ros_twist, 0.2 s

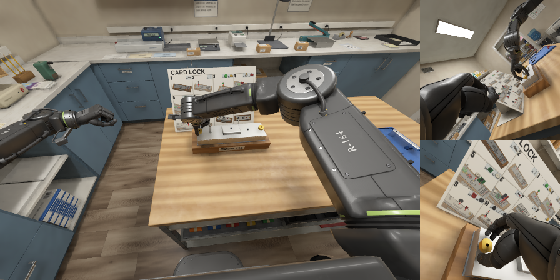R 602 3 98, -1 0 -100, 95 -31 0, 34, tips 13 16 104, 20 63 106, 5 63 105, -9 35 54, -18 33 49. L 598 321 170, 29 -62 -73, -24 69 -68, 0, tips 29 -54 85, 17 -35 54, 4 -34 54, -8 -32 49, -19 -32 46. Base. Head -5 48. Camera 133 -4 551, 66 -6 -75, -9 -100 0

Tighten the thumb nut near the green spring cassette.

right_twist: {linear: {x: 0.003, y: 0.000, z: 0.000}, angular: {x: 0.03, y: 0.00, z: 1.51}}
right_gripper: {position: 0.034}
right_thumb: {thumb_x: 0.000, thumb_y: 0.000, thumb_z: 0.000}
right_index: {index_x: 0.000, index_y: 0.000, index_z: 0.000}
right_middle: {middle_x: 0.000, middle_y: 0.000, middle_z: 0.000}
right_ring: {ring_x: 0.000, ring_y: 0.000, ring_z: 0.000}
right_little: {little_x: 0.000, little_y: 0.000, little_z: 0.000}
left_twist: {linear: {x: 0.000, y: 0.000, z: 0.000}, angular: {x: 0.00, y: 0.00, z: 0.00}}
left_gripper: {position: 0.000}
left_thumb: {thumb_x: 0.000, thumb_y: 0.000, thumb_z: 0.000}
left_index: {index_x: 0.000, index_y: 0.000, index_z: 0.000}
left_middle: {middle_x: 0.000, middle_y: 0.000, middle_z: 0.000}
left_ring: {ring_x: 0.000, ring_y: 0.000, ring_z: 0.000}
left_little: {little_x: 0.000, little_y: 0.000, little_z: 0.000}
cmd_vel: {linear: {x: 0.000, y: 0.000}, angular: {z: 0.00}}
head: {pan: 0.00, tilt: 0.00}
